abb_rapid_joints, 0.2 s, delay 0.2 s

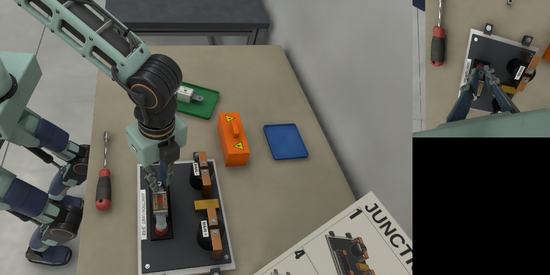R joints 38 33 13 88 -8 60 -150, 506 -255 72, 0 0 -100, 79 62 0, 16. Torso joints 296. Camera 555 -621 674, 7 63 -77, 100 0 9
MoveAbsJ [37.5,32.8,13.3,87.9,-8.2,60.4,-150.5], vmax, fine, tool0;
g_MoveTo 16.5;
Set_torso [296.2];

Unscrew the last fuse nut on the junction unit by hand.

MoveAbsJ [37.1,32.0,12.5,86.7,-7.5,62.1,-147.1], vmax, fine, tool0;
